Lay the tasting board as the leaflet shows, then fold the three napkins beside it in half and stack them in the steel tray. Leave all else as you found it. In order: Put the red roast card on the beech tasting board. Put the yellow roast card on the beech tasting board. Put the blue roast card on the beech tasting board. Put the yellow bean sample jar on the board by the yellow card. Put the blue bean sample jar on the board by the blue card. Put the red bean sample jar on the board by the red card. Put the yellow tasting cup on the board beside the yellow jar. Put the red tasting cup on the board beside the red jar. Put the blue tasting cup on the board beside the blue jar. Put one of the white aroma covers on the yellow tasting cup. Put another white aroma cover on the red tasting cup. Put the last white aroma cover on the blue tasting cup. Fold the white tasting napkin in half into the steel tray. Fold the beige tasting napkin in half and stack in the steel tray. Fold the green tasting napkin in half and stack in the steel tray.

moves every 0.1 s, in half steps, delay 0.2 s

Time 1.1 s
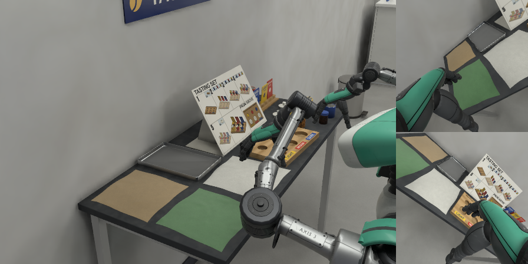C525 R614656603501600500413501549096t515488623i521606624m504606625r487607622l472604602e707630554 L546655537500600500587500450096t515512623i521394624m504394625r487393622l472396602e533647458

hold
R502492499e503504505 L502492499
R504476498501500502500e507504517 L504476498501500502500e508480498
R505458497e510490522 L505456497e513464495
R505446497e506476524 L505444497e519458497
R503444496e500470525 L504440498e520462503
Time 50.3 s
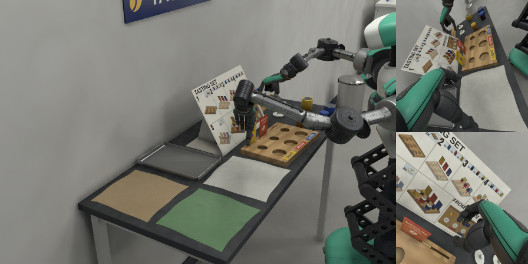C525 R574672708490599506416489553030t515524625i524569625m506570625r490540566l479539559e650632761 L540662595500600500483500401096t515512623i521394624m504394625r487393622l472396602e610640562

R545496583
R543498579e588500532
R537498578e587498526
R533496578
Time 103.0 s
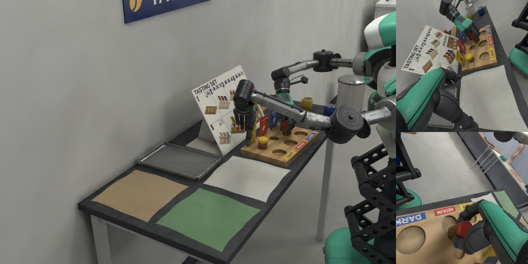C525 R589690674500600500510500400031t515522624i524565624m506571625r490543556l478542551e644644755 L540662595500600500483500401096t515512623i521394624m504394625r487393622l472396602e610640562

R470512512
R488520507
R496520502
R500516500
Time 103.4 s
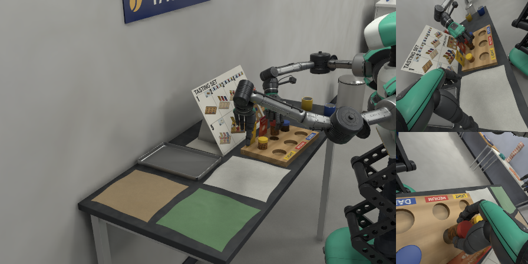C525 R579691677500600500510500400031t515522624i524565625m506571625r490543556l478542551e640645751 L540662595500600500483500401096t515512623i521394624m504394625r487393622l472396602e610640562

hold
hold
R500498500
hold
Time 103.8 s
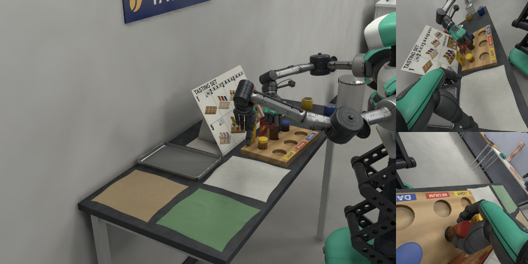C525 R578695678500600500510500400031t515522624i524565625m507571625r490543556l478542551e640647751 L540662595500600500483500401096t515512623i521394624m504394625r487393622l472396602e610640562

hold
R502502499499500503500
R504504500498500505500
R505506502499500507500
R505506502501500506500
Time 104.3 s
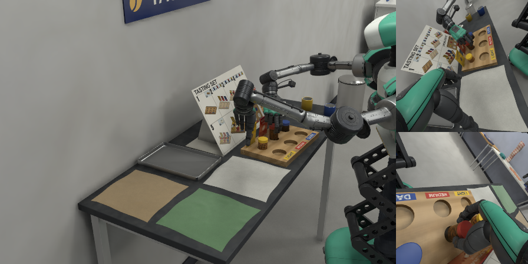C525 R578695677498600500510500400031t515522624i524565625m507571625r490543556l478542551e640647751 L540662595500600500483500401096t515512623i521394624m504394625r487393622l472396602e610640562

R504506500
R503504501
R503504501
R503506501498500501500
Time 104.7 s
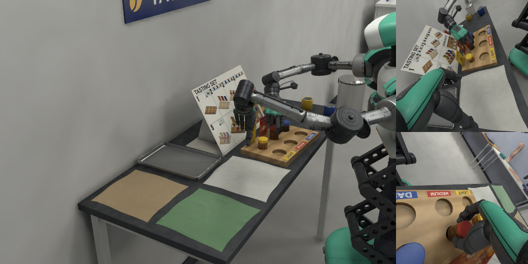C525 R579696678495600500510501400031t515522624i524565625m507571625r490543556l478542551e642647752 L540662595500600500483500401096t515512623i521394624m504394625r487393622l472396602e610640562

R500508500
R500508500
R501506497
R501506497
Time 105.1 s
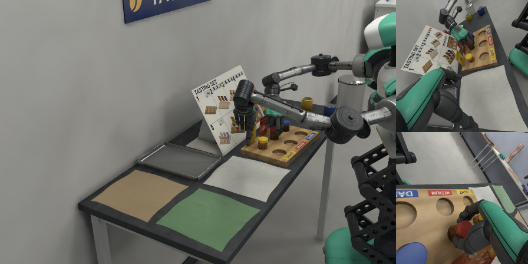C525 R579698678495600499510500400031t515522624i524565625m507571625r490543556l478542551e642648753 L540662595500600500483500401096t515512623i521394624m504394625r487393622l472396602e610640562

R502508499
R503508501
R500508500t502517496m499489496
R500506500
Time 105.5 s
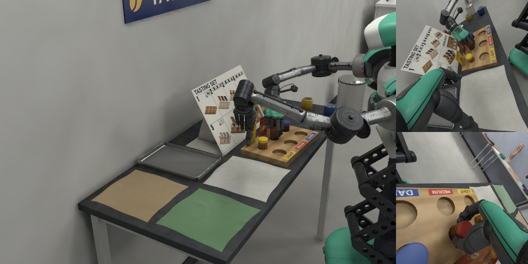C525 R579699678495600500510500400031t515522624i524565625m507571625r490543556l478542551e642649753 L540662595500600500483500401096t515512623i521394624m504394625r487393622l472396602e610640562

R500504500
R500504500
R500506500
hold
